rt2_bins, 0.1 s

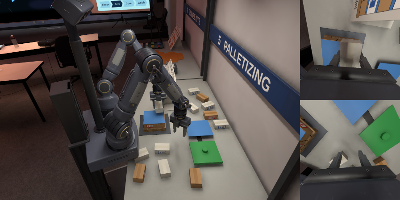R 402 -191 132, 0 0 -100, 54 -84 0, 53. L 389 108 125, 1 1 -100, 96 -28 0, 54. Base. Camera 21 -894 919, 24 79 -57, 94 -34 -7

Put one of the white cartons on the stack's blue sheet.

0 128 128 128 128 128 128 133 128 123 129 128 128 126 153 128 128 128
